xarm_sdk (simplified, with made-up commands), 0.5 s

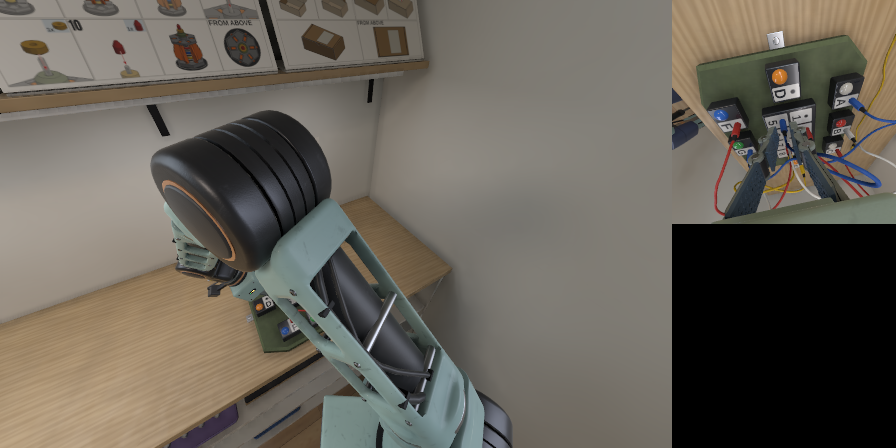R 356 317 91, 30 -35 -89, 80 60 3, 21. Head 2 42. Camera 4 139 683, 74 3 -67, 4 -100 0
arm.set_servo_cartesian([356.3, 316.6, 91.1, 178.3, 27.2, 126.4])
arm.set_gripper_position(131)
head.move(2.4, 42.0)

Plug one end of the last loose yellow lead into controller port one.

arm.set_servo_cartesian([365.8, 314.7, 205.3, 182.1, 21.6, 140.6])
head.move(2.3, 41.9)
